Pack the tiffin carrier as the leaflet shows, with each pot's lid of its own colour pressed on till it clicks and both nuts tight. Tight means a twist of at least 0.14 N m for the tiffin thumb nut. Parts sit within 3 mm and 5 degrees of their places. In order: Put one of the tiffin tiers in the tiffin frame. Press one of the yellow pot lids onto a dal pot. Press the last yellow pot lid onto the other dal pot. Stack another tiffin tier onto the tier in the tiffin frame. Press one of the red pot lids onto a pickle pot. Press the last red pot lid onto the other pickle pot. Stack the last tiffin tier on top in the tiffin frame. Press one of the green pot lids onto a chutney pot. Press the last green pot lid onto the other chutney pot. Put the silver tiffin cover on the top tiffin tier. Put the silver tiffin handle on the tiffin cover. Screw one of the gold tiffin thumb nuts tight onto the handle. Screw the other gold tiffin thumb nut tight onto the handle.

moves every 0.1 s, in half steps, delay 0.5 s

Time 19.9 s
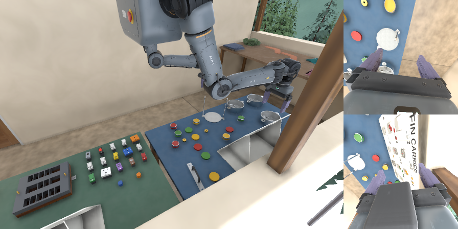C537 R632633434500600500546500411094e546585407 L562656526500600500454500589094e474590510

hold
B500504500
B500513500
B500526500
B500538499
B500548499
B500555499
B500559499
B500561499
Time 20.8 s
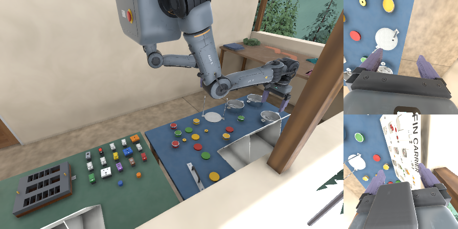C537 R631633437500600500546500411094e545585410 L561656529500600500454500589094e473590512

B500560499
B500555499
B500548499
B500540500
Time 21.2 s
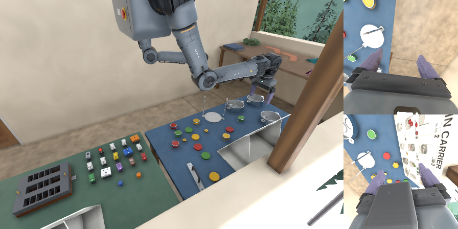C537 R619633460500600500546500411094e532585433 L549656552500600500454500589094e460590536

B500529500
B500516500
hold
hold
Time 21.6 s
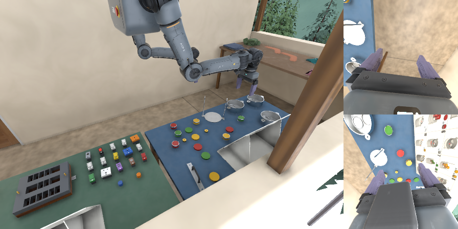C537 R607633482500600500546500411094e521585455 L537656574500600500454500589094e449590558

hold
hold
hold
hold
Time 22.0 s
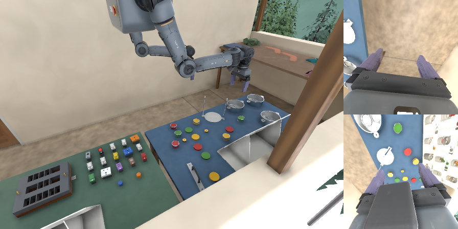C537 R603633489500600500546500411094e517585463 L533656581500600500454500589094e445590565

hold
hold
hold
hold
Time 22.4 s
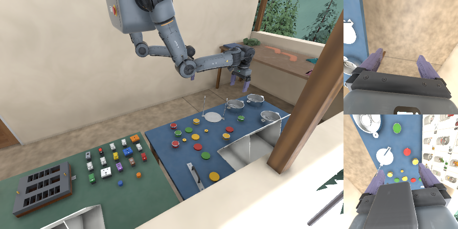C537 R603633489500600500546500411094e517585462 L534656581500600500454500589094e445590565

Re508498491
hold
Re510496494
hold
R491498489499500498500
R475496474e482510473
R456492456499500496500
R442486439496500490500
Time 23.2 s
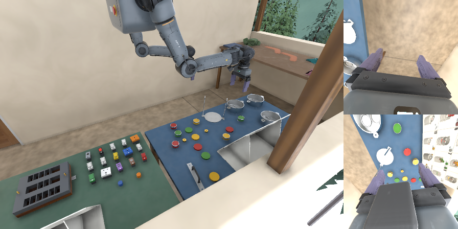C537 R603633489500600500546500411094e518585462 L534656581500600500454500589094e445590565

R432482427495500488500e440514412
R432478427495500488500e448504403
R434474430495500488500
R433472428495500488500
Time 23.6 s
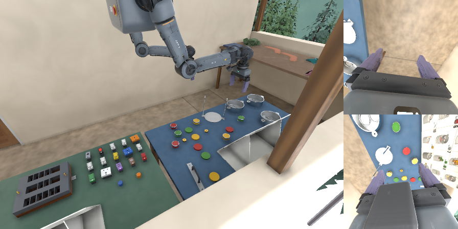C537 R600632485501600500546499411094e514587455 L534656581500600500454500589094e445590565

R434468427495500488500
R434466430495500488500
R435464432496500490500
R435462432496500493500
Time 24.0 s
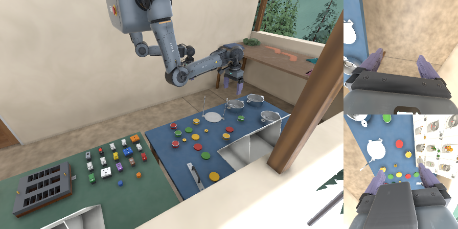C537 R585627470511599497545492411094e499589435 L534656581500600500454500589094e445590565

R437460433
R439460436499500498500
R451468452
R468480469
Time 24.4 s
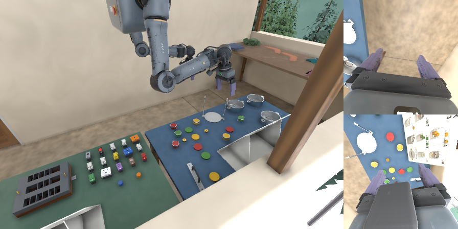C537 R570620454521598494544485412094e481585420 L534656581500600500454500589094e445590565

R486488483
R495496494
hold
hold
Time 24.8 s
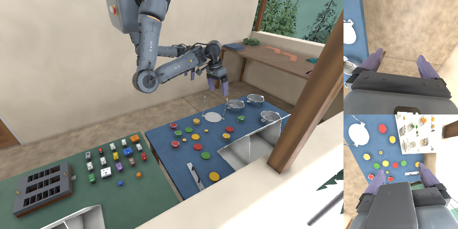C537 R556611439524597493544482412094e465580414 L534656581500600500454500589094e445590565

hold
L501500502
R500500500 L507498505503504497500
L515496511508508493500
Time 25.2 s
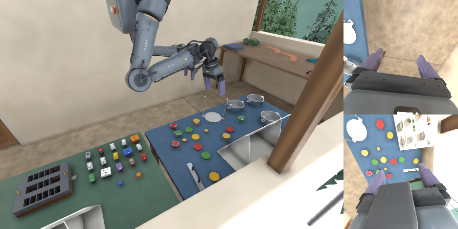C537 R553609436524597492544482412094e463579414 L534656581500600500454500589094e445590565

L524496519511514491500
L535494525515520490500
L542490530519524486500
L544490536522528483500
L546492537525534483500
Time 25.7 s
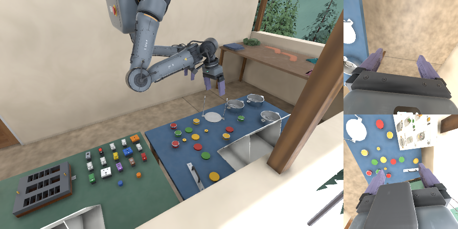C537 R553609436523597492544482412094e463579414 L534656581501600501455500589094e445590566

L548492540527540482500
L545492543530544482500
L538496547531546484500e500474579
L529504552531550487500e498468584
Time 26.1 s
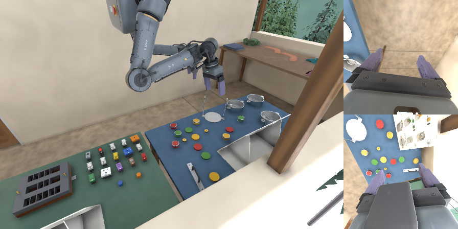C537 R553609436523597492544482412094e463579414 L542654586510599512468492595094e446589573

L516510558529552491500e494462585
L498518565530554495500e491456587
L479526576528554499500e485448587
L457532588525554505500e481442585
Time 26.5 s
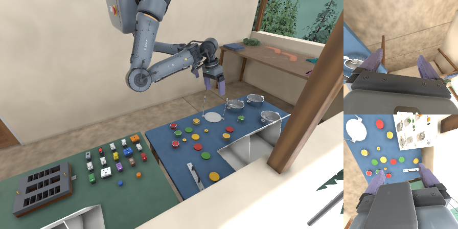C537 R553609436523597492544482412094e463579414 L552652595529592526495474596094e447586587

L435536599523552512500e476436582
L410538613520548517500e470432579
L385534624517544520500e463426574
L362530630512538524500e457424566
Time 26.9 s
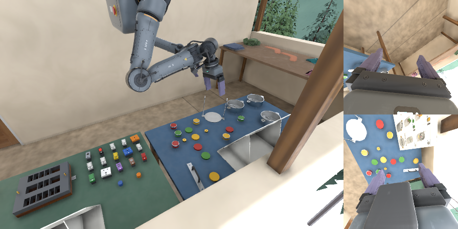C537 R553609436523597492544482412094e463579414 L556655608547582532529451582094e447577606

L340522633508532528500e452424557
L322510630504526529500e447424549
L307500625499520530500e445426540
L298490612496514530500e442430531
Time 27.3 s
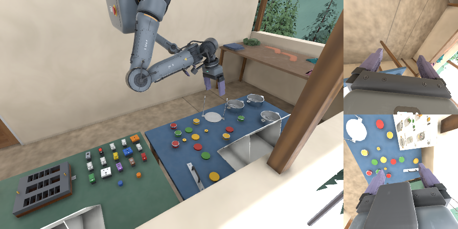C537 R553609436523597492544482412094e463579414 L542663630552581527561442554094e442563624

L295480596492508528500e439434521
L293474579490502525500e441440514
L297468559488496523500e444444509
L307464546489492520500e443452502
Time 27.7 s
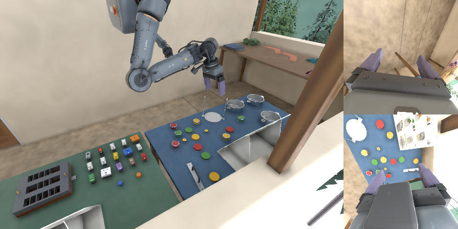C537 R553609436523597492544482412094e463579414 L501667663539590520585456530094e427542640

L321464531489488518500e444460496
L336466518489486518500e455464494
L356466508489486515500e459472493
L379470501491486511500e464478492
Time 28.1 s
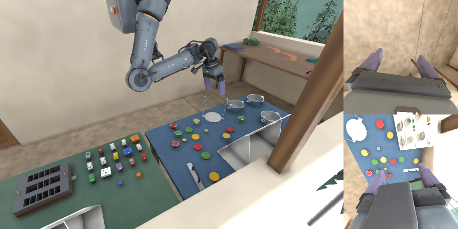C537 R553609436523597492544482412094e463579414 L455662683521597513593476528094e414528643

L398476495492486509500e474482494
L427480495495488507500
L451486495497492505500
L470494496
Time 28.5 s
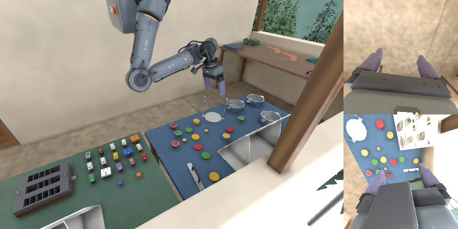C537 R553609436523597492544482412094e463579414 L419655689508599506592490537094e405522642

hold
hold
hold
hold
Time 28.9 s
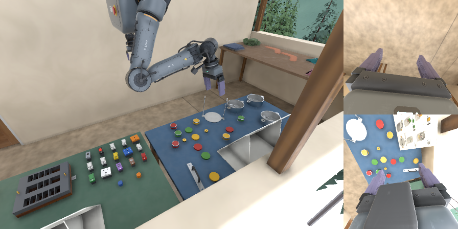C537 R553609436523597492544482412094e463579414 L397649689501600501588498547094e398517641

B500499499
B501498493
B503496483
B504493471
B506490461
